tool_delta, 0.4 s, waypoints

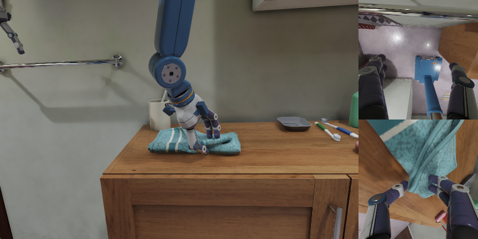R 66 230 641, 41 85 33, 45 -50 74, 40, tips 0 -28 146, 12 28 147, -12 29 147. L -595 -39 873, 0 100 0, 100 0 -10, 126, tips 0 75 145, 12 -74 147, -12 -74 147. Camera 267, -1 25 97, 100 5 0

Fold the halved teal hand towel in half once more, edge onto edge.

R500506497500500500485t500508500i500492500m500492500 L500500500
